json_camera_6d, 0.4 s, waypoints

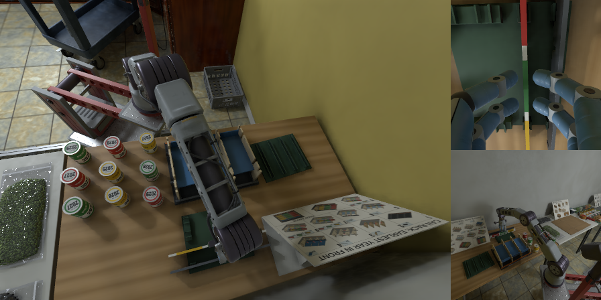R -6 286 629, -12 45 88, 23 88 -42, 16, tips 18 -16 146, 18 16 146, -18 16 146, -18 -16 146. Base. Camera 1561, 12 -46 -88
{"arm": {"position": [-0.006, 0.286, 0.629], "rotation": [0.964, -0.156, 0.213, 0.234, 0.879, -0.416], "gripper": 0.016, "thumb": [0.018, -0.016, 0.146], "index": [0.018, 0.016, 0.146], "middle": [-0.018, 0.016, 0.146], "ring": [-0.018, -0.016, 0.146]}, "base": [0.000, 0.000, 0.000]}

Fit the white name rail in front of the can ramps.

{"arm": {"position": [-0.017, 0.300, 0.652], "rotation": [0.964, -0.158, 0.212, 0.237, 0.874, -0.424], "gripper": 0.014, "thumb": [0.018, -0.015, 0.146], "index": [0.018, 0.015, 0.146], "middle": [-0.018, 0.016, 0.146], "ring": [-0.018, -0.015, 0.146]}, "base": [0.000, 0.000, 0.000]}
